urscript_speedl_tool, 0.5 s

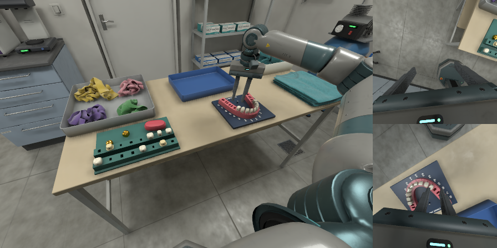R 245 404 597, 0 100 1, -96 0 28, 31. L -553 250 65, 0 100 -1, 68 0 73, 128. Base. Head -28 44. Camera 514, 0 69 72, 100 0 0

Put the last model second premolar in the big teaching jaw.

speedl(in_tool([0.158, 0.170, 0.000, 0.00, 0.00, 0.55]), a=5) # right
rq_move(193) # right
speedl(in_tool([0.000, -0.001, 0.000, 0.00, 0.00, 0.00]), a=5) # left
rq_move(0) # left
set_base([0.000, 0.000, 0.000])
set_head([0.00, 0.00])
